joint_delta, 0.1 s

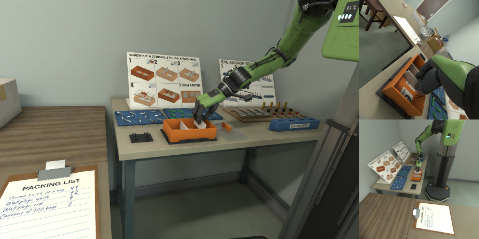R joints -43 50 128 -40 28, 315 -317 865, 18 -25 -95, 95 29 10, 0, tips 14 38 124, 23 53 125, 5 51 125, -10 43 56. Torso joints 773. Base. Camera 555 384 1156, -20 -90 -37, -98 17 11

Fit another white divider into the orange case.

R505473481520475501t500510497i499496498m500495497r500500500 B500500500
